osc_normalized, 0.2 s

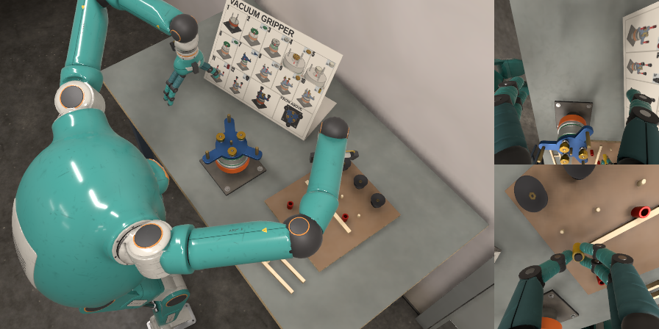R 582 -192 69, -1 0 -100, -40 -91 0, 8, tips 0 -13 145, 12 13 146, -12 11 146. L 384 218 164, -1 0 -100, 100 9 -1, 126, tips 0 84 140, 12 -83 141, -12 -83 141. Base. Camera 63 -672 1284, 25 44 -86, 87 -50 0

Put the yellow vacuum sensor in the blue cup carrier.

[-0.028, 0.010, 0.091, 0.000, 0.000, 0.000, 1.00, 0.000, 0.000, 0.000, 0.000, 0.000, 0.000, 0.000, 0.000, 0.000, 0.000, 0.000, 0.000, 0.000, 0.000, 0.000, -1.00, 0.000, 0.000, 0.000, 0.000, 0.000, 0.000, 0.000, 0.000, 0.000, 0.000, 0.000, 0.000]
